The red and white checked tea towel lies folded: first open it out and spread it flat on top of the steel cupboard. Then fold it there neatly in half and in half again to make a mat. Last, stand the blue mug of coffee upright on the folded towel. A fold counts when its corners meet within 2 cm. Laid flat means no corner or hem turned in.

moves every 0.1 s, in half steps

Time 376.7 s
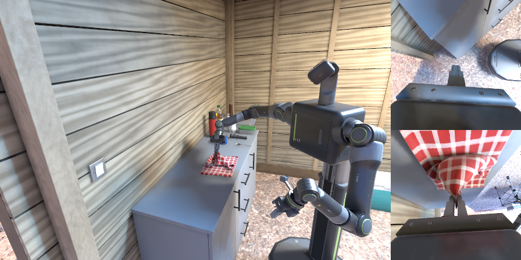C519 R528676620480574435594496467006e609611655 L573667440459583537589529534000e652668428

R524532535498502504500
R525530537
R526528538499500501500
R525528539498500504500
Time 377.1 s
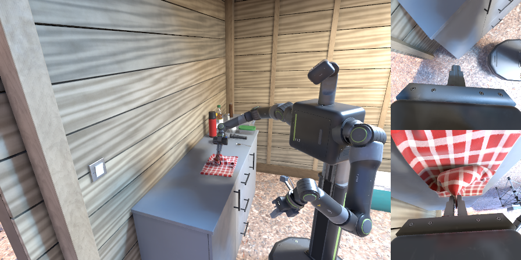C519 R534684630478572434594498467006e613615655 L573667440459583537589529534000e652668427

R524528538
R522526534499502501500
R520520528
R516516523
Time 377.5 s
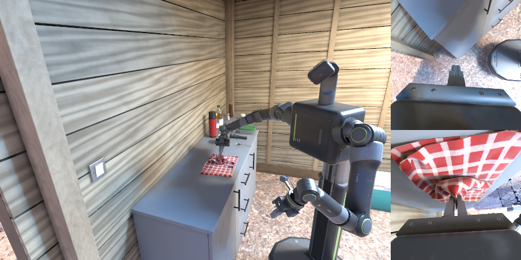C519 R538691638476571433594500466006e615619655 L573667440459583537589529534000e652668428

R509506513501500501500
R504500502
hold
hold
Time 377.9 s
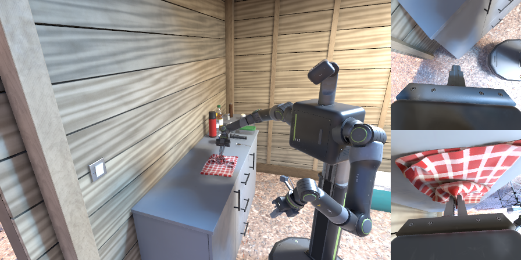C519 R539692639476571434594500466006e615620654 L573667440459583537589529534000e652668428

R507504507
R509510516
R510512518
R511510515
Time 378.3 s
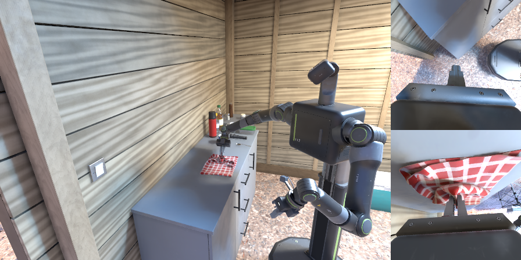C519 R540694642476571434594500466006e614622654 L573667440459583536589529534000e652668428

hold
hold
hold
hold
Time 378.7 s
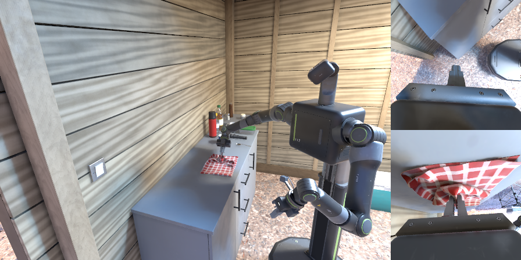C519 R541695643476571434594500466006e614623653 L573667440459583537589529534000e652668428

R503498500499500501540
R503498500499500501540
R504498499500500500540
R503498497500500500540
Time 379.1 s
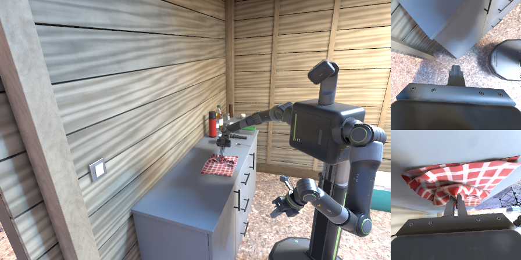C519 R541695643476570433594500466006e614623653 L573667440459583536589529534000e652668428

R503498497500500500540
R503498497500500500540
R503496500500500500539
hold
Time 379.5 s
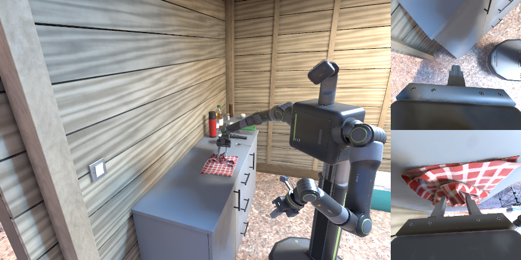C519 R541695643476570433594500466046e614623653 L573667440459583537589529534000e652668428

hold
R503498497
hold
hold
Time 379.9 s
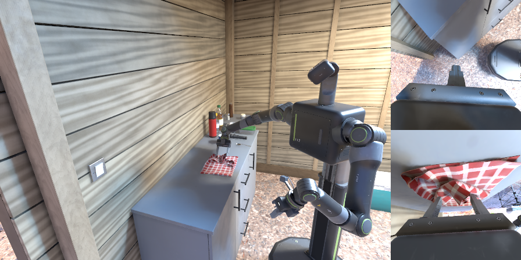C519 R541695643476570433594500466070e614623653 L573667440459583537589529534000e652668428

hold
hold
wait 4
R504490504
R508476515
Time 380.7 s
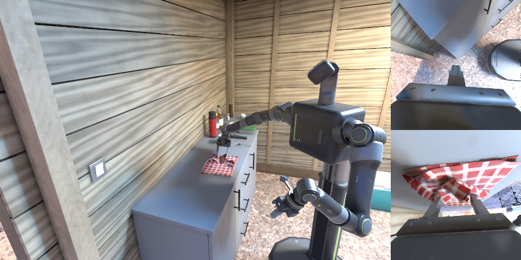C519 R541694644476570433594500466070e614623653 L573667440459583536589529534000e652668428

R509462516504500499500
R507450507509500498500
R502448496517500495500
R498454486525500491500
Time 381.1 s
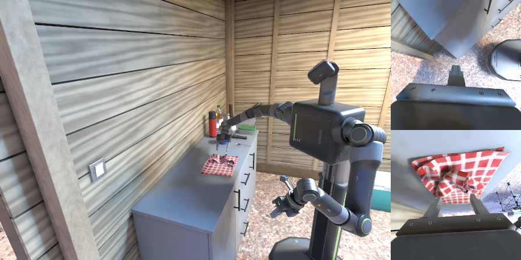C519 R542684645478577441594500466070e616609658 L573667440459583536589529534000e652668427

R495460477530500489500
R496462474530500489500
R496462474529498490500
R497462476525498491500
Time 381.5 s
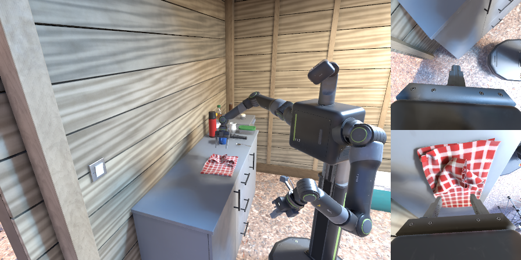C519 R540676640486590460594500467070e610588658 L573667440459583537589529534000e652668428

R498470480516500494500
hold
hold
R506496500500500500500
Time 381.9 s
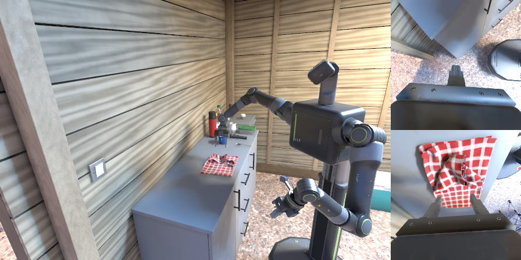C519 R539674638487592464594500466070e605579656 L573667440459583537589529534000e651668428

hold
hold
R502500487515498502460
R501504477531494502460
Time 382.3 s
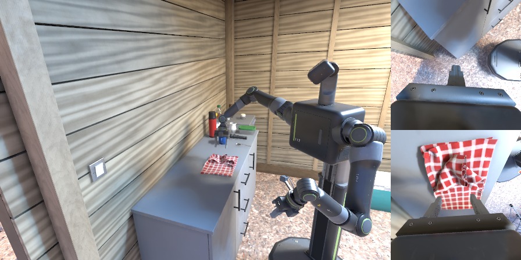C519 R539675636488595472595503468070e604577655 L573667440459583536589529534000e652668427

R501504472535492503460
R497504473537492505500
R498504474537492505500
R495506477538490506500
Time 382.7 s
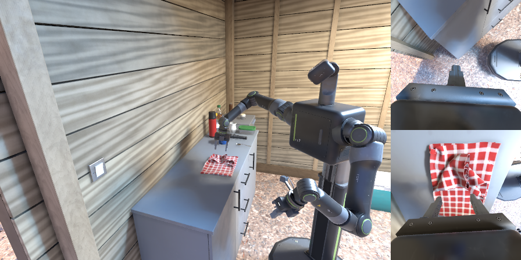C519 R538676630486599498596513477070e606586656 L573667440459583536589529534000e651668428

R493512474542486508500
R489518467552482510500
R488524463556478509460
R488534460555474501460
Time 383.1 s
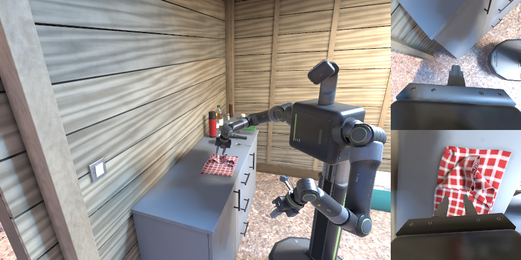C519 R535681623477592532597524499030e607624650 L573667440459584536589529534000e651668428

R491544463551474494465
R496552469545478484500
R500554476538484476500
R502548485530488473500
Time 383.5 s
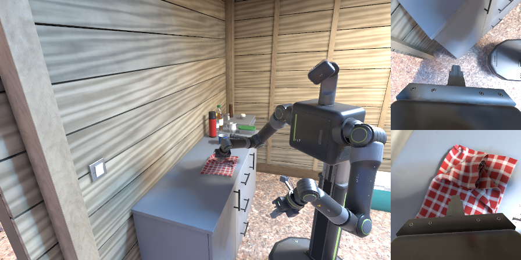C519 R533691617481582554598512517000e606658623 L573667440459584536589529535000e651668428

R503536492518494478500
R503516497509498489500
R503504500
hold
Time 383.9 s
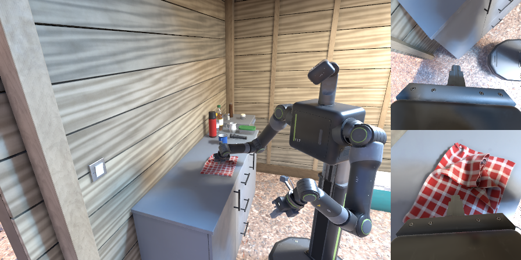C519 R533696615487579560598500520000e605664615 L573667440459583537589529534000e651668428

hold
R503498500
hold
R501500501
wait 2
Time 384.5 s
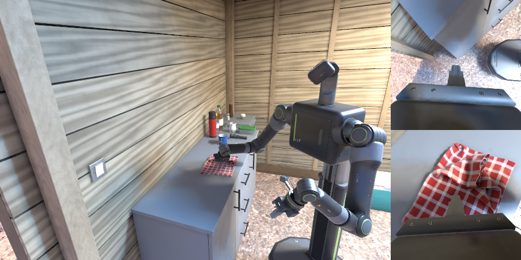C519 R533696616487579560598500520000e605664615 L573667440459583537589529534000e651668428

hold
R491504511500498500500
R479508522
R474510528500496500500
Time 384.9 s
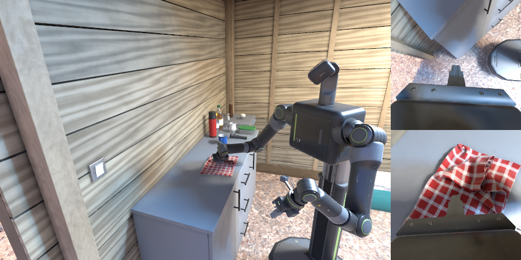C519 R529697619487579560598500522000e603663616 L573667440459583537589529534000e651668428

R476510533499494501500
R481508536499494501500
R488504540500494500500
R495502542500494500500
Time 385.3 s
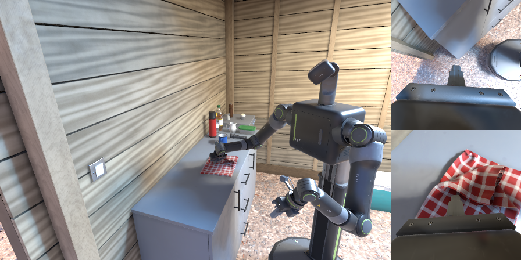C519 R525699628484579559597500526000e602659621 L573667440459583537589529534000e651668428

R501498543500494500500
R503496543500494500500
R503494543500494500500
R503494543500494500500
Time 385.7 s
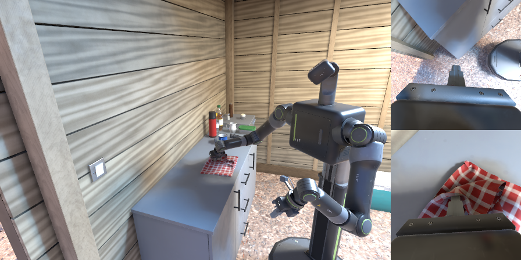C519 R525699637482579558595500531000e604653629 L573667440459583537589529534000e651668428

R503490543500494503500
R501488543501494501500
R499486541500494500500
R499484541500494500500
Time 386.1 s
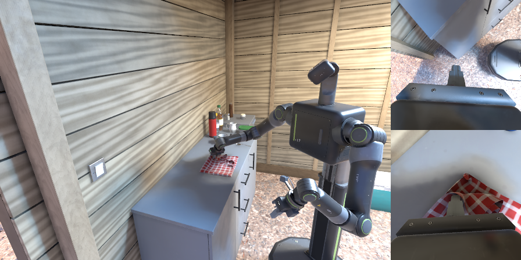C519 R525697646479579558594500534000e606647636 L573667440459583537589529534000e651668428

R498482540
R498484537500496500500
R498486531
R500490518
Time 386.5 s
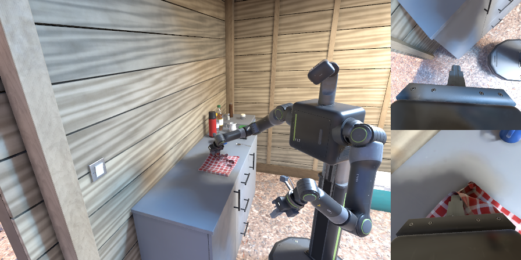C519 R524694655477579557593500537000e607640642 L573667440459583537589529534000e652668428

hold
hold
hold
hold
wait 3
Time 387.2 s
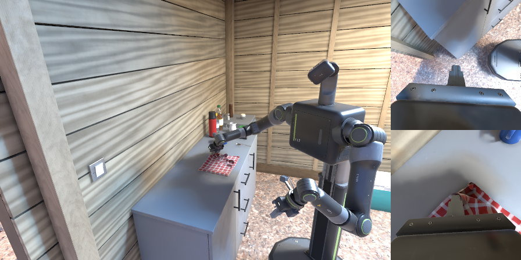C519 R524694655477579557593500537000e607639642 L573667440459583536589529534000e652668428

R517494507
R530492513497504500500
R536490522496506501500
R532492530497508500500
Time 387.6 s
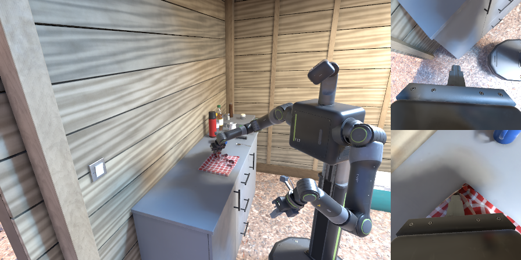C519 R529693658478580556594501535000e610634646 L573667440459583537589529534000e652668428

R524496538496508498500
R516498542493508498500
R510498544493510498500
R506498546494512500500
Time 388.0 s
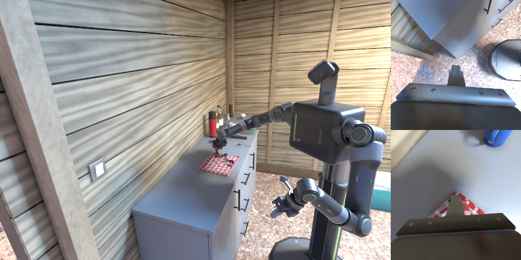C519 R532693667483582554596501528000e611628650 L573667440459583537589529534000e651668428

R501496545494510500500
R499492544496510498500
R501482537496510498500
R503472527496510498500
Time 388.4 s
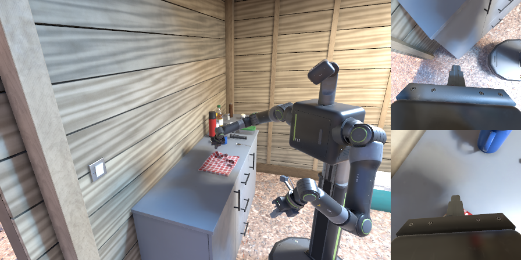C519 R532692677489585552598501520000e608623651 L573667440459583536589529534000e652668428

R507462510496510498500
R507454493497508500500
R511452485497508500500
R511458485497506500500
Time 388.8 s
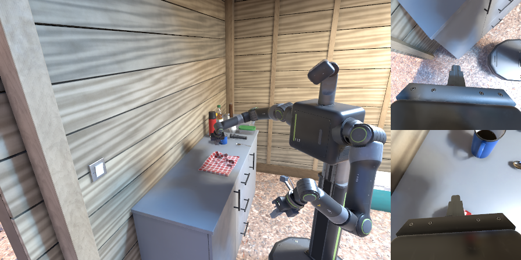C519 R533683677493586550599500513000e607614654 L573667440459583537589529534000e652668427

R506474489
R504492496499502499500
hold
R501498499500500500500
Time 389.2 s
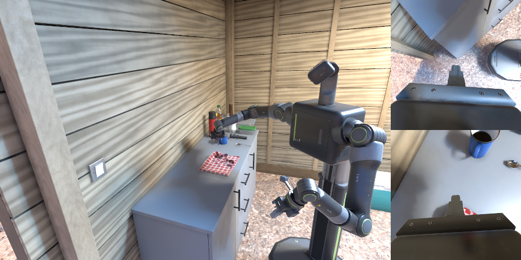C519 R533680676494587549599500512000e607611655 L573667440459583536589529534000e652668428

R503498494500498500540
R509502471497494494500
R513506445491486487500
R510506442484472477500
